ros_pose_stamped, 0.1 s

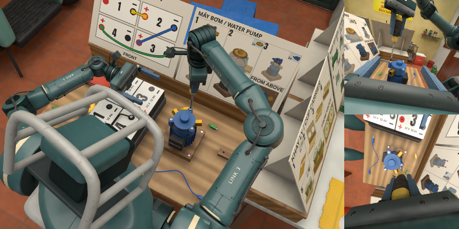R 509 -22 316, 0 1 -100, 87 49 0, 29. L 466 128 244, 0 -100 0, -100 0 0, 110. Base. Camera -98 -231 1163, 48 22 -85, 47 -88 3
right_pose: {position: {x: 0.5086, y: -0.0222, z: 0.3160}, orientation: {x: -0.507, y: -0.862, z: -0.003, w: 0.003}}
right_gripper: {position: 0.0288}
left_pose: {position: {x: 0.4662, y: 0.1282, z: 0.2439}, orientation: {x: 0.501, y: -0.499, z: 0.500, w: 0.500}}
left_gripper: {position: 0.1100}
base: {forward: 0.0000, left: 0.0000, turn_left: 0.000}

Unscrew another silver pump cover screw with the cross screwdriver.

right_pose: {position: {x: 0.5076, y: -0.0221, z: 0.3162}, orientation: {x: -0.605, y: -0.796, z: -0.003, w: 0.002}}
right_gripper: {position: 0.0001}
left_pose: {position: {x: 0.4662, y: 0.1282, z: 0.2439}, orientation: {x: 0.501, y: -0.500, z: 0.500, w: 0.499}}
